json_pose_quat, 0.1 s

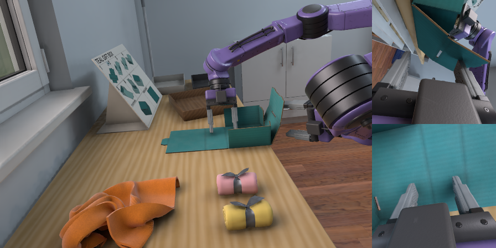R 612 -2 799, -12 36 -93, 95 31 0, 65. L 412 6 838, 87 -48 -12, 17 6 98, 81. Base. Camera 364 884 1172, 36 -86 -35, -93 -35 -11
{"right": {"position": [0.612, -0.002, 0.799], "rotation": [0.156, -0.578, -0.793, -0.113], "gripper": 0.065}, "left": {"position": [0.412, 0.006, 0.838], "rotation": [0.591, 0.618, 0.423, 0.300], "gripper": 0.081}, "base": [0.000, 0.000, 0.000]}

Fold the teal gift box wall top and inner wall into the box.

{"right": {"position": [0.611, -0.002, 0.793], "rotation": [0.155, -0.576, -0.795, -0.112]}, "left": {"position": [0.417, 0.007, 0.839], "rotation": [0.589, 0.616, 0.428, 0.301]}}
